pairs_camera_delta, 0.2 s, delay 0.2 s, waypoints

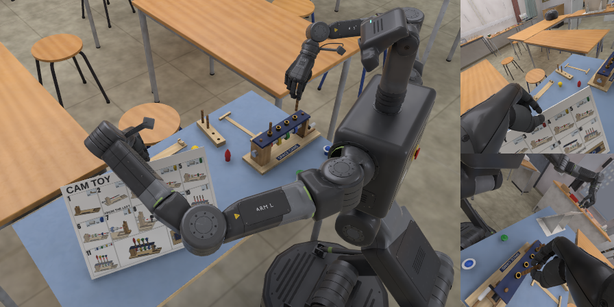R 246 -208 1472, -3 72 69, -56 56 -60, 4, tips 13 37 124, 21 56 126, 5 55 125, -10 40 66, -22 40 60. L -236 6 1147, 33 58 74, 29 69 -67, 0, tips 15 -38 125, 16 -55 126, 6 -43 74, -10 -40 66, -21 -39 59. Base. Camera 1878, 0 -70 -72

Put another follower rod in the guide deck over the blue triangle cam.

R: position x=-1 y=+22 z=+21 rotation rx=+0.3 ry=+0.1 rz=-0.1 grip=-4 thumb thumb_x=-1 thumb_y=+2 thumb_z=-1 index index_x=-1 index_y=+0 index_z=+0 middle middle_x=-1 middle_y=-2 middle_z=-1 ring ring_x=+0 ring_y=+0 ring_z=+0 little little_x=+0 little_y=+0 little_z=+0 | L: position x=+0 y=+0 z=+0 rotation rx=+0.0 ry=+0.0 rz=+0.0 thumb thumb_x=+0 thumb_y=+0 thumb_z=+0 index index_x=+1 index_y=+0 index_z=+0 middle middle_x=+0 middle_y=+0 middle_z=+0 ring ring_x=+0 ring_y=+1 ring_z=-1 little little_x=+0 little_y=+0 little_z=+0 | base forward=+0 left=+0 turn_left=+0.0
